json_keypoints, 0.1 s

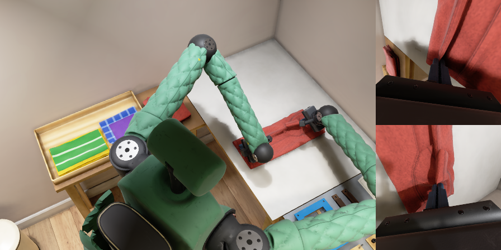R 874 -25 63, 18 49 -85, 16 84 52, 2. L 595 120 24, 24 64 -73, -25 -68 -68, 3. Base. Camera -273 -394 1620, 41 41 -82, 67 -74 -4
{"right": {"points": [852.3, -84.0, 165.6, 871.9, -34.7, 57.4, 875.5, -16.1, 68.8]}, "left": {"points": [565.9, 43.6, 111.6, 592.1, 112.4, 16.2, 597.9, 127.9, 31.6]}, "base": [0.0, 0.0, 0.000]}

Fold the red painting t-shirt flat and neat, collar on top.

{"right": {"points": [851.4, -86.0, 163.4, 871.5, -34.4, 56.5, 874.8, -17.7, 67.0]}, "left": {"points": [565.8, 43.3, 111.5, 592.4, 112.9, 16.9, 597.6, 127.0, 31.0]}}
